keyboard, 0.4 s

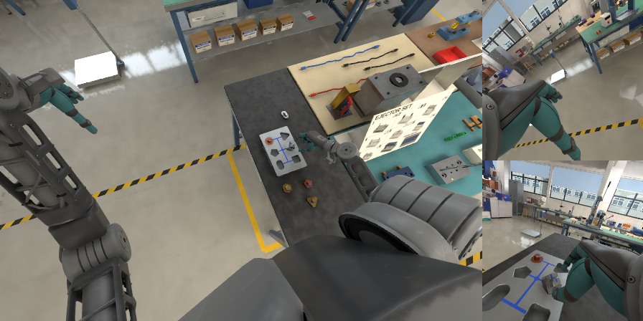R 289 742 328, -44 89 6, -39 -25 89, 26, tips 15 19 124, 16 75 125, 6 43 75, -10 40 66. L -407 357 247, 0 100 0, 59 0 -81, 96, tips 15 12 123, 21 -106 124, 4 -106 125, -13 -107 122. Base. Camera 834, 0 95 31, 100 0 0

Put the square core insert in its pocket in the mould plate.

R> d4 f1 w2 k6 e12 j5
